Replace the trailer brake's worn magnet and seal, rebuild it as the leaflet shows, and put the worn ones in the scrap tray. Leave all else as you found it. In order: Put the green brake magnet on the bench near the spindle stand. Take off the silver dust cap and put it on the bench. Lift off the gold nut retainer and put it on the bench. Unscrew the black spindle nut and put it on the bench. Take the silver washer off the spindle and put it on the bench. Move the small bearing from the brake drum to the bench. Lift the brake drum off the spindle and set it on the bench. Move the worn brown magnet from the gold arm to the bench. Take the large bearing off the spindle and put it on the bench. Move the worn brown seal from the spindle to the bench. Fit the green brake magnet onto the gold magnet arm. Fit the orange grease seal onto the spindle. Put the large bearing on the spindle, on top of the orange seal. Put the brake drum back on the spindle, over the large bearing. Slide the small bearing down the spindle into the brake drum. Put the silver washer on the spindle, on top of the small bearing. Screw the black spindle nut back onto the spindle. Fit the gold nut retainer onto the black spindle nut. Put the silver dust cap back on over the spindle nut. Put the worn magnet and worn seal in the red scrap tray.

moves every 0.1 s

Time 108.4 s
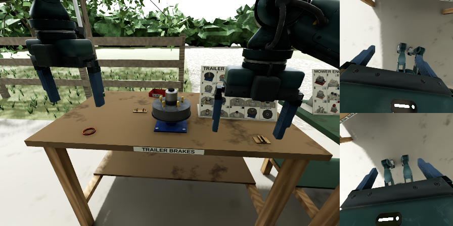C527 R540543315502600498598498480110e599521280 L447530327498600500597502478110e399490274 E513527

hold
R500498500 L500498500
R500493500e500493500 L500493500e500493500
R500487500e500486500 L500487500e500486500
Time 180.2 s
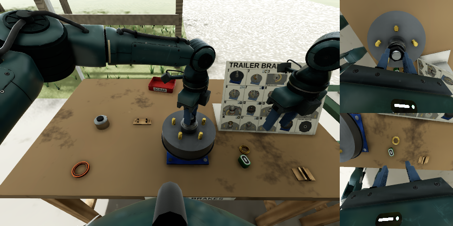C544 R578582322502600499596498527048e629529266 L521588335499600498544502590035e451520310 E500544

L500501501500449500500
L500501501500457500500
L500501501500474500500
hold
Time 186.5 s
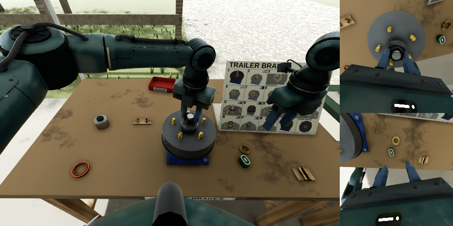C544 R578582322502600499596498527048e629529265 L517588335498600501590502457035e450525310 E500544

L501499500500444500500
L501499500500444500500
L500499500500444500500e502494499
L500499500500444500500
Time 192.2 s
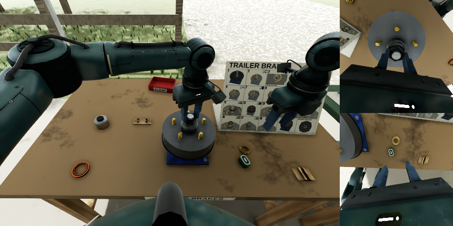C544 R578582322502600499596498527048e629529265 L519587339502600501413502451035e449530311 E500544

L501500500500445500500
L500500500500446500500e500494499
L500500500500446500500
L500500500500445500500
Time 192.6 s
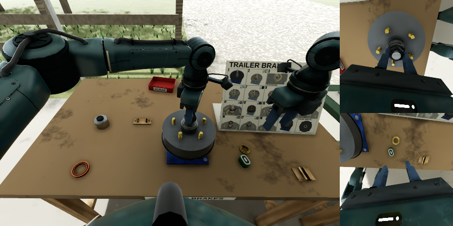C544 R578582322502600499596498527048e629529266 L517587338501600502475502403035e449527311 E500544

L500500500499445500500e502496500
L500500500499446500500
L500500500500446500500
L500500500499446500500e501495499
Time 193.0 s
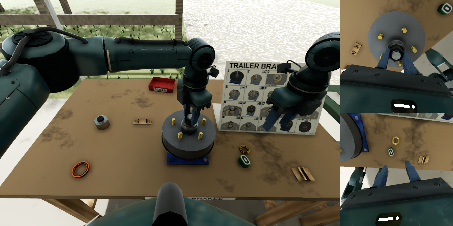C544 R578582322502600499596498527048e629529266 L517587337499600502553502416035e449526311 E500544

L500500500499445500500
L500500500500445500500
L500500500500446500500e501494499
L499499500500446500500
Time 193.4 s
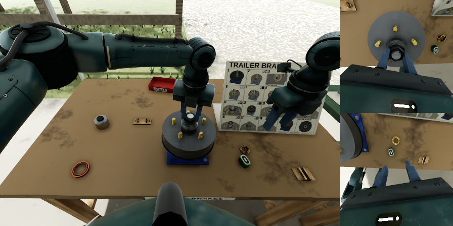C544 R578582322502600499596498527048e629529265 L518587335498600500598502481035e450524310 E500544

L499499500500445500500
L499498500500446500500e501491498
L499497500500446500500
L499496500500445500500
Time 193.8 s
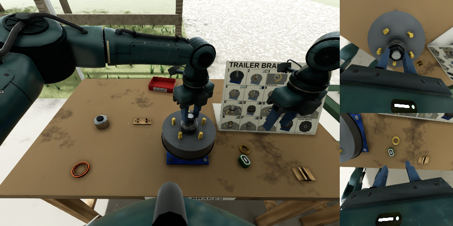C544 R578582322502600499596498527048e629529265 L520587335498600499581502558035e450521310 E500544

L500496500500447500500e502492498
L500496500500455500500e502491498
L500495500500465500500e501492498
L500498500500480500500
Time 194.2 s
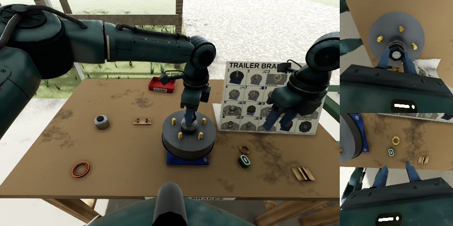C544 R578582322502600499596498527048e629529266 L521586336500600498527502596035e451518309 E500544

hold
hold
hold
hold
R500500500500500500508 L500495500
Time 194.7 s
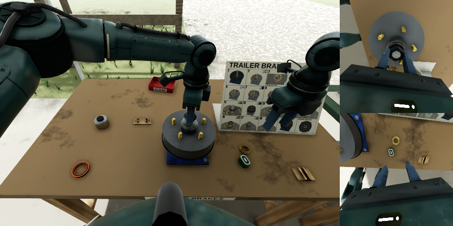C544 R578582322502600499596498527048e629529265 L521586336500600498522502598035e451518309 E500544

R499500500 L499488500
R493500502 L495478502500501500500
R484500505 L488473504500503500500
R471499509 L471486506500508500500
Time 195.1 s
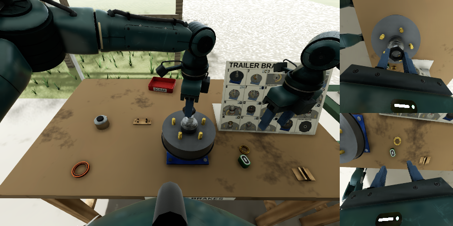C544 R575582323502600499596498527056e628528268 L519578337500600498524502597035e448514308 E500544

R459499511 L454504507500512500500e459499499
R451499512 L448515508499514500500e454504497
R449500513 L450518507499514500500e458508496
R449501513500500500500 L453521506500513500500e461511495
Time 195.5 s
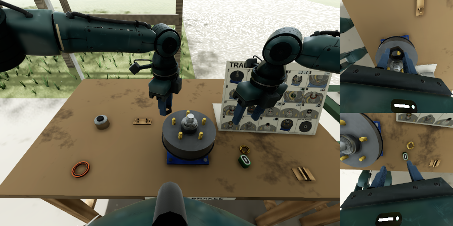C544 R555582328502600499596498527056e617525284 L498582339500600498542502591035e431515307 E500544

R449502513 L453524505500513500500e462511493
R448501512 L452526505500513500500
R448500512e458494529 L452526506500513501500
R452500512 L454526506500512501500
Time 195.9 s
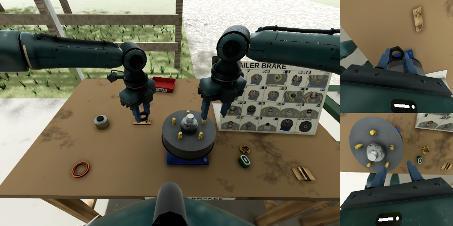C544 R533582334503600499596498527056e600523298 L477593342499600498559502580035e415521304 E500544

R458500511 L454526506500512500500
R470499508 L454527505500513500500
R482499505 L455527505500513500500
R491499502 L455527505500513500500e478513487
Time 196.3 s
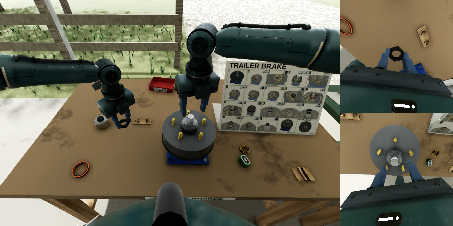C544 R519582337503600499596498527056e588523304 L457605344499600498574502568035e403528299 E500544

R496499501 L455527506500512500500e482510488
R499499501 L456526507500512500500
L460525507500511500500
L471518505501508501500
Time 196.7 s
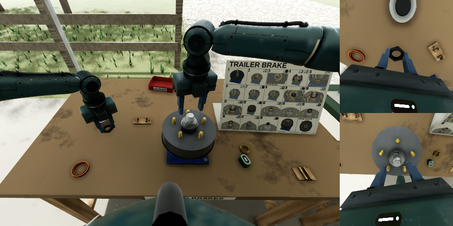C544 R518581338502600499596498527056e586523305 L438616346499600498584502553035e395533294 E500544

L483510502501504501500
L492504501500502500500
L496502500500501500500
hold
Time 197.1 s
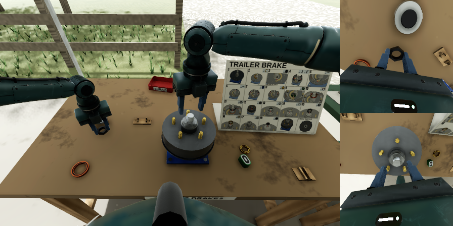C544 R518581338502600499596498527056e587523305 L432619347499600499587502550035e394535292 E500544

hold
R500500500
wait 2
R500507500e499500501 L501507499
R500514500e500503501 L502514499
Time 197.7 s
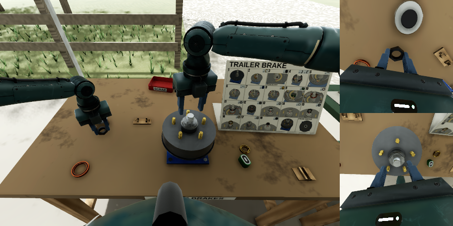C544 R518582338502600499596498527056e586523305 L433620347499600499587502550035e394535293 E500544

R500521499e499508502 L502519499
R500524498 L502520499
R500519499 L501515500
R501512500 L500510500
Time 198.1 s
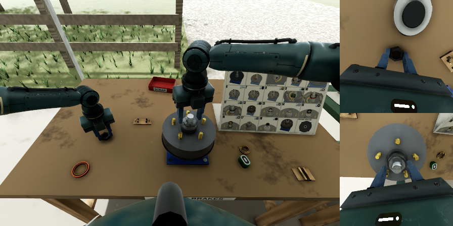C544 R518592337502600499596498527056e586528305 L433628346498600499587502550035e396540294 E500544

R501505500 L499504500
R500502500
hold
L500501499
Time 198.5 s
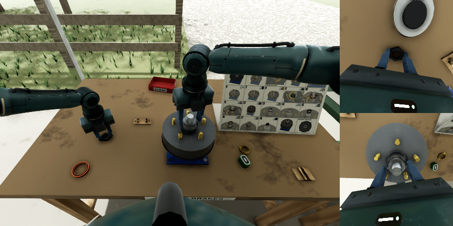C544 R518593337502600499596498527056e587528305 L433629347498600499587502550035e396540294 E500544

hold
hold
R500499500500500500481 L500501500500501500516
L500501500500502500500
R500500500
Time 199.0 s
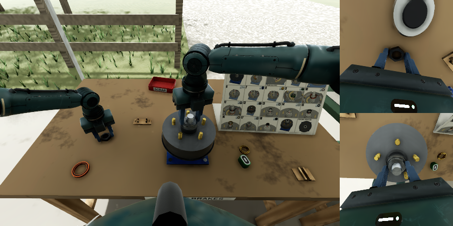C544 R518593337502600499596498527045e587528305 L433629346498600499588502548048e396540294 E500544

L500499501
L500492501500499500500
R499499500 L501485500
R499495500 L511478498500502500500
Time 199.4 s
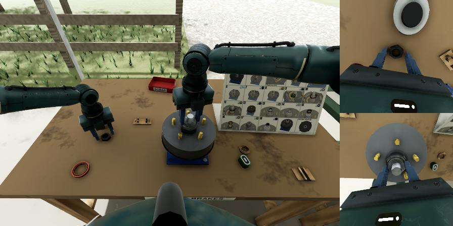C544 R518593337502600499596498527045e586528305 L433626346498600499587502549051e395539294 E500544

R499487501 L522473496500505500500
R499475501 L533470494500508500500
R502467501 L540469494500511500500e514482510
R517474502500500500494e514486492 L543470495499512500500
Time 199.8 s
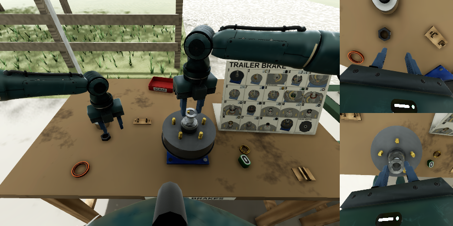C544 R519582338502600499596498528042e587524305 L448612344498600500593502536051e398532296 E500544

R536488503 L543472494499511500500
R546501503 L546472494500511500500
R550511502 L547472494500512500500
R552517503 L546472496500512499500
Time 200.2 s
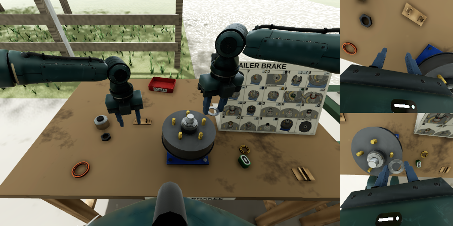C544 R539584339502600499596498527042e600525298 L468600341498600500598502520051e408526301 E500544

R552521504e531510479 L544473497500511499500
R550522505e528510479 L543472497500511500500
R547522504e525510479 L543471495500511500500
R547523504e522511480 L544472494500512500500
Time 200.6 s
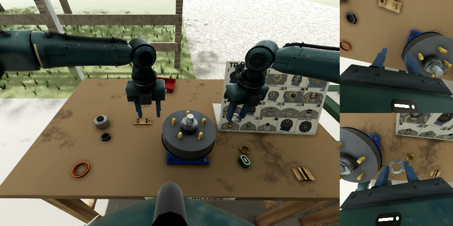C544 R560593341502600499596498528042e613529289 L486587340498600500600502503051e420521306 E500544

R547523505e519510481 L543475494500512500500
R547523505e516509483 L546479493500512500500
R546524504 L549484493500512500500
R545528504 L547492494500512500500
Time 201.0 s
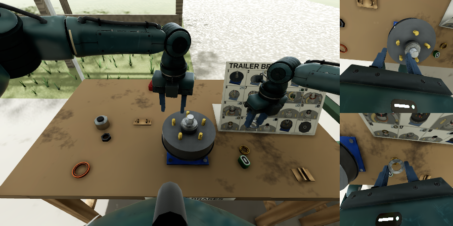C544 R581605343502600499596498527042e620534281 L506580337498600500599502485051e436518309 E500544

R542532504 L541499495500511500500
R533536503 L529500496500508499500
R523537502 L517499497500505499500e515499499
R513528500e500508499 L508500498
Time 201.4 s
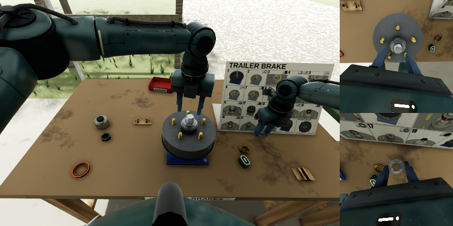C544 R594620343502600498596498527042e623540278 L517579335498600500597502474051e448519309 E500544

R506517500e499503501 L504500499500501500500
R502508500 L502500500
R500504500
hold
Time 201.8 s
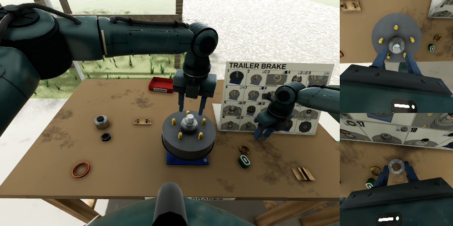C544 R595623343503600499596498527042e622541278 L518579335498600500596502473051e450519309 E500544

R500500500
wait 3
R500507500 L500507500
R499514500 L500516500
R499519500 L501523500
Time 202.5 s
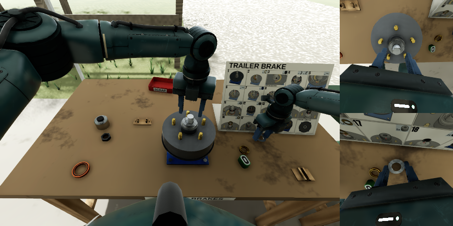C544 R595625343503600499596498527042e622543279 L518581335498600500596502474051e450520310 E500544

R500519501 L501525499
R500515499 L501520499
R500509499 L501512500
L500505500
